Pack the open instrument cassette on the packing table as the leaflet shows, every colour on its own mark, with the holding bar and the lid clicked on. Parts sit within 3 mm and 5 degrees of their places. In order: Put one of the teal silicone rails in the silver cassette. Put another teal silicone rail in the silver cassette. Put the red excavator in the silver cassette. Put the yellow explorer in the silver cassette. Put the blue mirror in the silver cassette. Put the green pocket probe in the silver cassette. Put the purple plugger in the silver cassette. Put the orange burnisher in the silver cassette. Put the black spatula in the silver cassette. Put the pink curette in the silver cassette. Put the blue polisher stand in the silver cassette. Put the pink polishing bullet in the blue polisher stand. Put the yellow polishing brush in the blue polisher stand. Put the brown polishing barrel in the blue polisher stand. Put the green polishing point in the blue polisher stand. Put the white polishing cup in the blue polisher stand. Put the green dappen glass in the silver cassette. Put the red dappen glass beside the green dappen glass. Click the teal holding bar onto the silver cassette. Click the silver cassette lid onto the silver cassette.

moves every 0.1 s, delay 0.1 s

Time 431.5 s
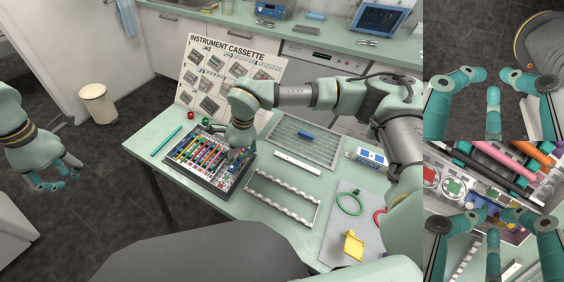C549 R522630346500600500556500583021t500481647i516509646m483510646e589561328 L410607311501600500599499516020t500518646i516491647m485491647e363544258 E489549

hold
R502498501
hold
hold
R501498499
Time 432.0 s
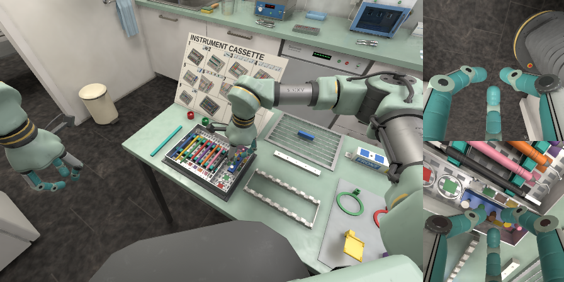C549 R522630347500600500556500583021t500481647i516509646m483510646e589560328 L410607311501600500599499516020t500518646i516491647m485491647e363544258 E489549

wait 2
R500499498
R500499497
R499499495
R498499494
R498499493
R497499492
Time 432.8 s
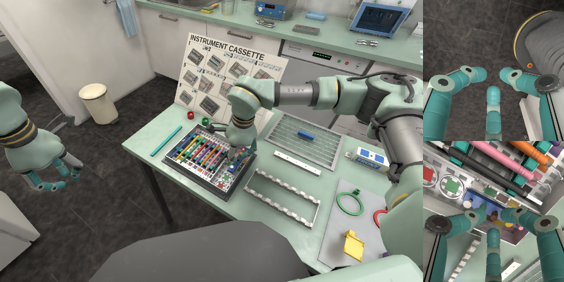C549 R522630347500600500556500583021t500481647i516509646m483510646e589560328 L410607311501600500599499516020t500518646i516491647m485491647e363544258 E489549

R497499492
R497499492500500501500
R498499492
R498499492
R498499493
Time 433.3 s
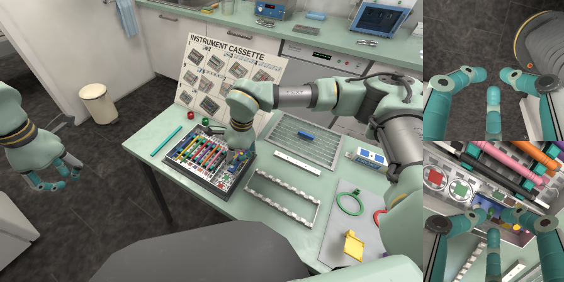C549 R520630344500600500556500583021t500481647i516509646m483510646e589561328 L410607311501600500599499516020t500518646i516491647m485491647e363544258 E489549

R498499493
R497499493
R497499492
R497500493
R498502493
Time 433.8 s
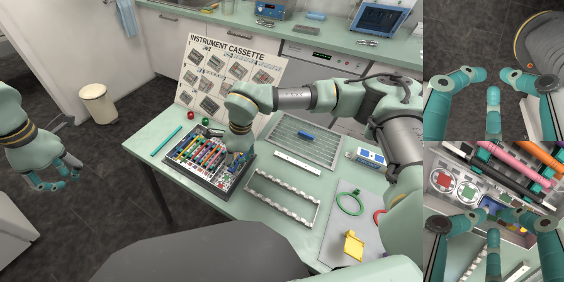C549 R519630341499600500556500583021t500481647i516509646m483510646e588561328 L410607311501600500599499516020t500518646i516491647m485491647e363544258 E489549

R498504494
R499505495
R500505497
R500505499
R500504499
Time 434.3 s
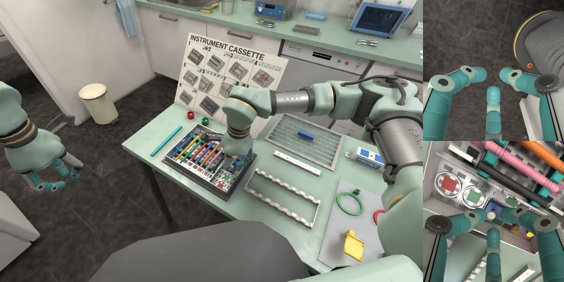C549 R518632339499600500556500583021t500481647i516509646m483510646e587563328 L410607311501600500599499516020t500518646i516491647m485491647e363544258 E489549

hold
R501500499
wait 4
R501499500
hold
hold
